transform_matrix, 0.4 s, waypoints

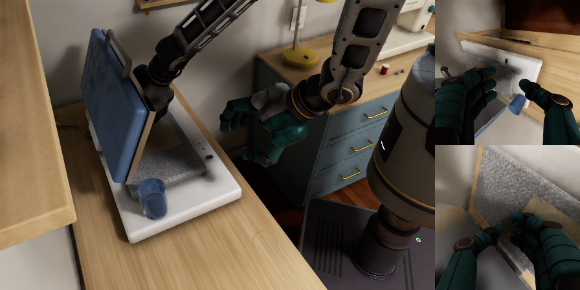R 1007 82 915, 56 -13 -82, -80 17 -58, 16, tips 0 -23 232, 37 21 235, 0 21 234, -37 21 234. L 581 208 1015, 58 -22 -79, -58 57 -58, 60, tips 0 46 232, 37 -42 235, 0 -43 234, -37 -43 234. Camera 440 861 1625, 23 -69 -69, -95 -31 -1
right matrix: -0.211 -0.798 0.565 1.007 -0.978 0.168 -0.127 0.082 0.006 -0.579 -0.815 0.915; gripper: 0.016; thumb: 0.000 -0.023 0.232; index: 0.037 0.021 0.235; middle: 0.000 0.021 0.234; ring: -0.037 0.021 0.234
left matrix: -0.576 -0.576 0.580 0.581 -0.790 0.574 -0.215 0.208 -0.208 -0.582 -0.786 1.015; gripper: 0.060; thumb: 0.000 0.046 0.232; index: 0.037 -0.042 0.235; middle: 0.000 -0.043 0.234; ring: -0.037 -0.043 0.234

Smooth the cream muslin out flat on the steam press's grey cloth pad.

right matrix: -0.260 -0.775 0.577 1.013 -0.966 0.209 -0.155 0.078 0.000 -0.597 -0.802 0.915; thumb: 0.000 -0.024 0.232; ring: -0.037 0.020 0.234
left matrix: -0.577 -0.576 0.580 0.580 -0.790 0.574 -0.216 0.208 -0.208 -0.582 -0.786 1.015; gripper: 0.061; index: 0.037 -0.043 0.234; middle: 0.000 -0.042 0.234
